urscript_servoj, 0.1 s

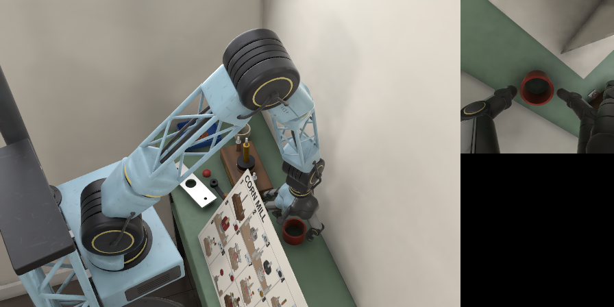R joints 19 37 14 129 -29 17 -92, 547 -52 52, 0 1 -100, -39 92 0, 78, tips 0 -52 176, 30 125 157, 0 50 178, -30 124 157. Torso joints 543. Camera -52 -772 1482, 30 56 -77, 88 -48 -1
servoj([0.3237, 0.6404, 0.2451, 2.2550, -0.5061, 0.2914, -1.6098])
rq_move(124)
set_thumb([0.000, -0.052, 0.176])
set_index([0.030, 0.125, 0.157])
set_middle([0.000, 0.050, 0.178])
set_ring([-0.030, 0.124, 0.157])
set_torso([0.543])

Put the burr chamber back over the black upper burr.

servoj([0.3056, 0.6621, 0.2217, 2.2536, -0.5188, 0.2653, -1.5970])
rq_move(122)
set_ring([-0.030, 0.125, 0.157])
